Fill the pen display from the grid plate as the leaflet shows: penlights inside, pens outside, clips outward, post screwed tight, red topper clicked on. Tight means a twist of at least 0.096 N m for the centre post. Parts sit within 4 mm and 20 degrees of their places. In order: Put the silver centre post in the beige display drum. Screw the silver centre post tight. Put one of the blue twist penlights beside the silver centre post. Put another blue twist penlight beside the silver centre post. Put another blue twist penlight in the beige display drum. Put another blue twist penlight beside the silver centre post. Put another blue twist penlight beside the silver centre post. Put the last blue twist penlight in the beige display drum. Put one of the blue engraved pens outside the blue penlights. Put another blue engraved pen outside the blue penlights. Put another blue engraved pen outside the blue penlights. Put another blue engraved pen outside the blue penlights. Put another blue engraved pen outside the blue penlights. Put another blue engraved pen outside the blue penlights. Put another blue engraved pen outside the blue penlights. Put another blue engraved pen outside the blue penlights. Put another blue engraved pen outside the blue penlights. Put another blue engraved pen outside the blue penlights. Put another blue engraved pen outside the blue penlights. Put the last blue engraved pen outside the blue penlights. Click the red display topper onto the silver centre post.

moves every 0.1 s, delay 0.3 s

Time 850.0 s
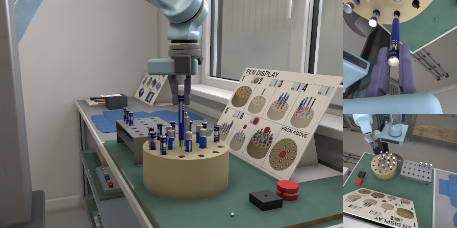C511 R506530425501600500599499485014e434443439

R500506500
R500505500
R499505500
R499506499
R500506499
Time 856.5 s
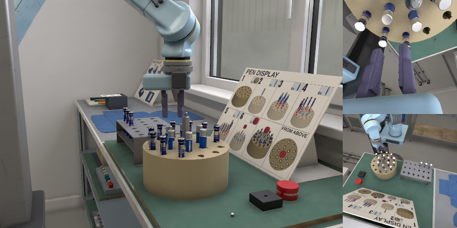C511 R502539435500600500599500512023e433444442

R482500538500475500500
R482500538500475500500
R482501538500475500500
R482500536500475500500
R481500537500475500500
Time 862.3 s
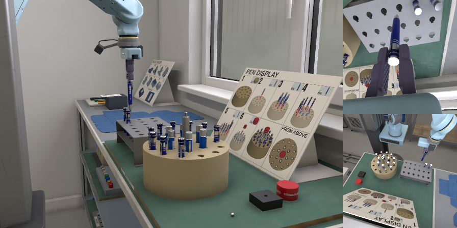C511 R466522510500600500466501594014e417444451

R520486469500517500500
R521494466500518500500
R521498465500518500500
R521501465500518500500
R521501466500518500500
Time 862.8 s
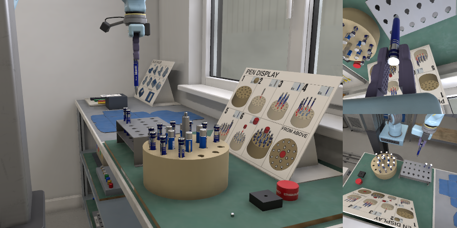C511 R473508498500600500488500599014e417439442

R521500466500518500500
R522499466500518500500
R521499466500518500500
R520500467500518500500
R521500466499518500500
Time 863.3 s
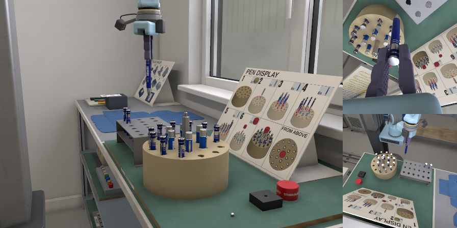C511 R485507479500600500522500597014e419436435

R521500466499518500500
R521500466500518500500
R521500466500518500500
R521500465500518500500
R521501466500518500500
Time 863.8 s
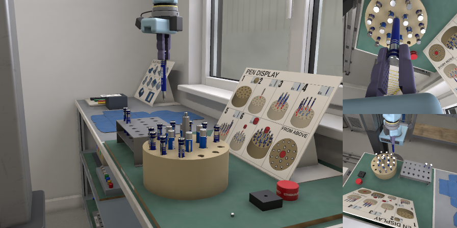C511 R496507460500600500554500584014e423435432

R521500466500518500500
R521500467500518500500
R521502466500518500500
R520507468500517499500
R516520476500513499500
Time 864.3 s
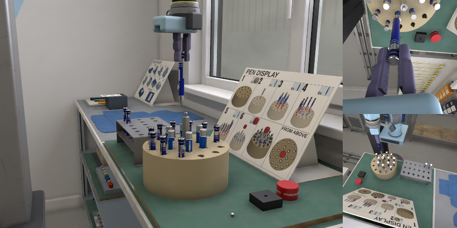C511 R508507442500600500579500561014e429437430

R510533485499508500500
R505539494499504500500
R501539498
R499531500
R500520500
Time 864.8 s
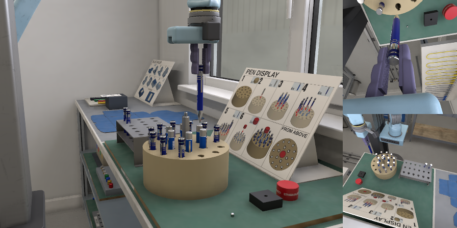C511 R517516427500600500593500538014e439441432

R500509499
hold
hold
hold
R500501500
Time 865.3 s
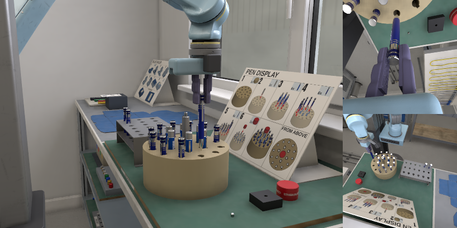C511 R517530427501600499593500537014e443445436

R501503500501500501500
R501505500
R501506500
R499506500
R500505500
R500505500
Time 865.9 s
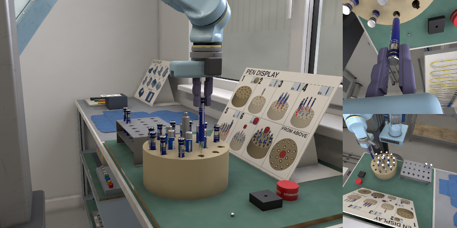C511 R518531426500600500593500536014e444446436

R500506500
R500506499
R500505499
R500505500
R501505500
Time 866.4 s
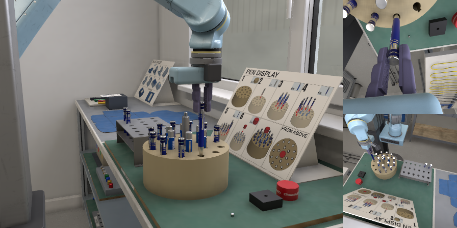C511 R517535427500600500593500537014e445447437

R501506500
R500506500
R499506500
R500505500
R500505500
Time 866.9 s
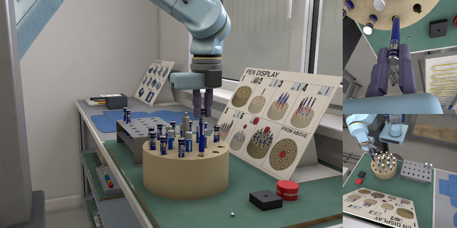C511 R518538426500600500593500537014e447448437

R500506500
R500506500
R500505500
R500505500
R500506500
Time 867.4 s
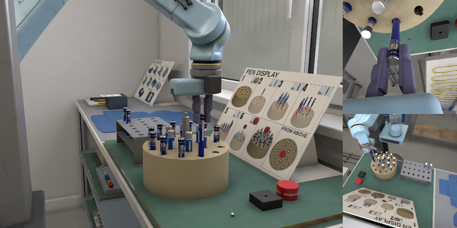C511 R518541426500600500593500537014e448449438

R500506500
R499505500
R500505500
R500505500
R500506500
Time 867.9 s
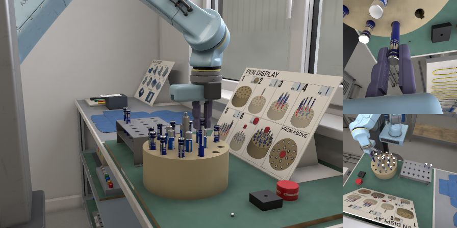C511 R517544426500600500593500537014e449450439

R500506500
R500506500
R500505500
R500505500
R500506500
